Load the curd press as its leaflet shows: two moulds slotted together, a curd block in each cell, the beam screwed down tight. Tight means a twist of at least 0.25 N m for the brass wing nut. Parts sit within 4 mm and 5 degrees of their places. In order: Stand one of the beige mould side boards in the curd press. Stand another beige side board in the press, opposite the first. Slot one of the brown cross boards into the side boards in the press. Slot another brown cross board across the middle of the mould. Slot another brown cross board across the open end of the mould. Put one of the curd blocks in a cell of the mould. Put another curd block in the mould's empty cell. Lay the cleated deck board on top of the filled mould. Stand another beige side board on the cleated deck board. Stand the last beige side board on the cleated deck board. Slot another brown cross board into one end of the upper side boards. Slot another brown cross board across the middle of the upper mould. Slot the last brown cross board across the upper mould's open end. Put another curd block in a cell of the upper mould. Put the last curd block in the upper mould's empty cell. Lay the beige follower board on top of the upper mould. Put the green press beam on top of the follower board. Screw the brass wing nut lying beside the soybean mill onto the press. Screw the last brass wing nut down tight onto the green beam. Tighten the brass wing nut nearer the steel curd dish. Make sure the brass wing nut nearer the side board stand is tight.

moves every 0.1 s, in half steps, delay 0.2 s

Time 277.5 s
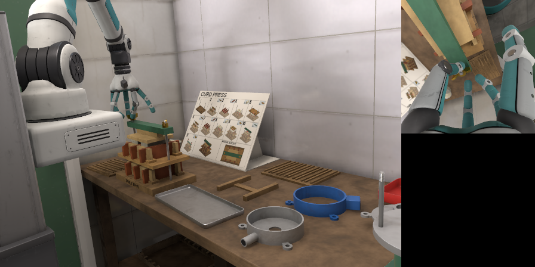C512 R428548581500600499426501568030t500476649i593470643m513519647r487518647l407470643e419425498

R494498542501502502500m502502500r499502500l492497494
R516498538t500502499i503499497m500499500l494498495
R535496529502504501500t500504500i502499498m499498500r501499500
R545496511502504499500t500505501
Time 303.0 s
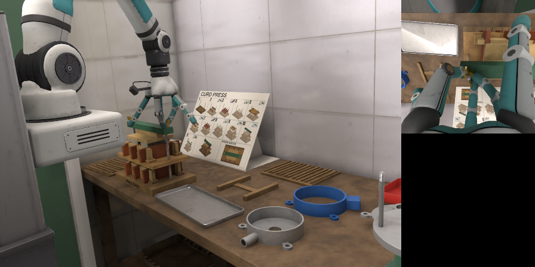C512 R466551536500600500528500596017t500486646i606466636m511510644r503520644l394466634e428416475

Rr499477490l506502504
Rt501524483i498501501m491485490r500480491l507502504
Rt501524483i497501502l507502504
Rt500514492i499500501m495491495r502490495l502501501
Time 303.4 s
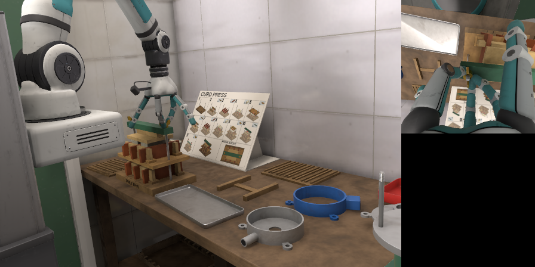C512 R465551536500600499518501598013t500486646i600468640m508512643r500515644l402468640e428416475

R503496497t500501499i501500499m499499499r500499499l496499498
Rt500499500m500501500r499500500
R503496497r499500500
Rt500500499i504498497m500501499r498500500
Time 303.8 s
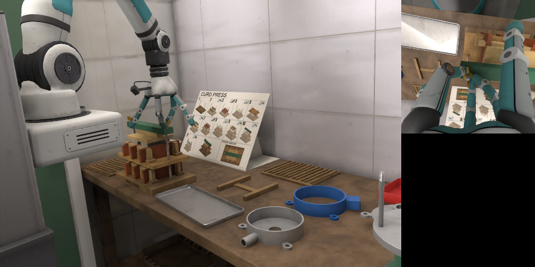C512 R465551536500600499518501598015t500485647i599468641m509513644r500516644l403469641e428416475

R503494497t500500499i504498497
R501490496t500496499m501503499r495503500
R501484496t500490500i510497493m505508501r490507501l493498495
R501474496t500487500i509497494m508511502r486511501l489496492
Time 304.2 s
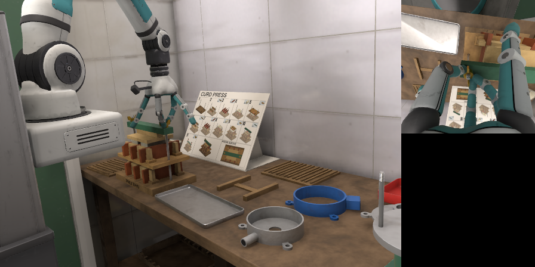C512 R466551536500600499518500598019t500483646i597468642m510514644r500518644l402468640e428416474

R501466496t500488501i514496489m509512503r479509501l489496491
R501468496i508497493m506508502r480507501l492497494
R501482498i505498495m503504501r491501501
Ri504499496m500500501r501498501l497499497
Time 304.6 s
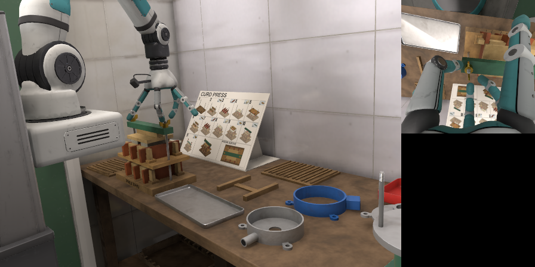C512 R466545536500600500518500598047t500469646i607465634m518525646r483528645l391465633e426415471

Rm499499500
hold
Rr502498500
R499498496500498500500r501499500
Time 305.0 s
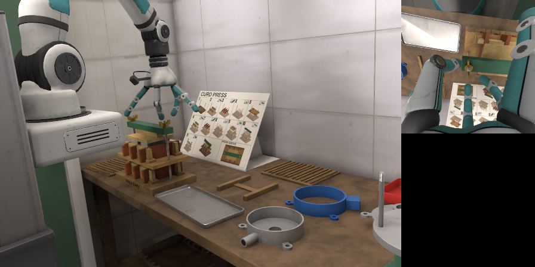C512 R466544536500600500518500598050t500467647i612464630m519527647r480528647l388464629e425415470

R501496496500480500500
R501494496502458501500
R501492498502440501500
R501492496500428500500
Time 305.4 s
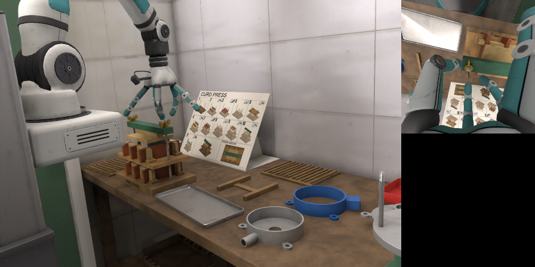C512 R466543536500600499512501599049t500467647i612464629m519526647r481526647l387463629e425415470

R501494498500432500500
R501496498502442501500
R501502496502458501500
R501506496500476500500
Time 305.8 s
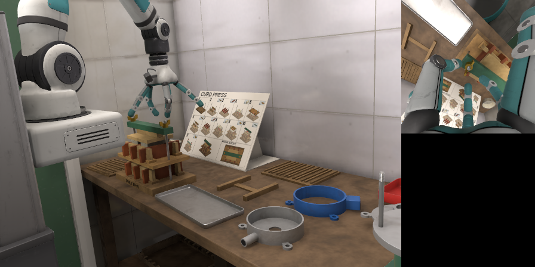C512 R466542536500600500464500593049t500467647i612464629m519526647r481526647l387463629e425415469

R501506496500490500500
hold
hold
hold
